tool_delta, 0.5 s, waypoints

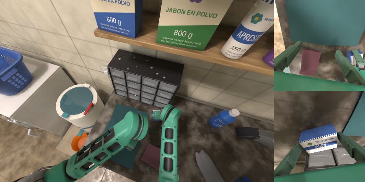R 152 719 264, -1 94 34, -100 0 -2, 104. L -8 627 106, 0 100 0, 48 0 87, 101. Base. Camera 750, 0 85 53, 100 0 0

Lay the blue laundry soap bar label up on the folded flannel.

R501500508500500500471 L500499500500500500500 B500500500
